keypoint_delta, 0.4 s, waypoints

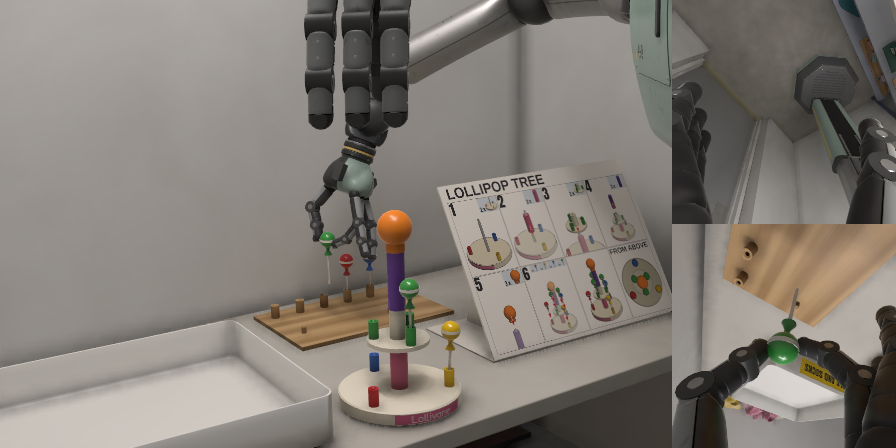R -31 396 1565, -37 91 -19, 85 25 -47, 19, tips 0 -20 144, 23 81 144, 0 17 145, -23 86 142. L 22 56 626, 0 100 0, 15 0 99, 126, tips 0 76 145, 23 -74 147, 0 -74 147, -23 -74 147. Base. Camera 562, -1 23 97, 100 4 0

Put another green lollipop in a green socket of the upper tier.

R500486449530504460511496487t500523490i500498501m500467483r500503498 L500500499501500501501500501 B500500501
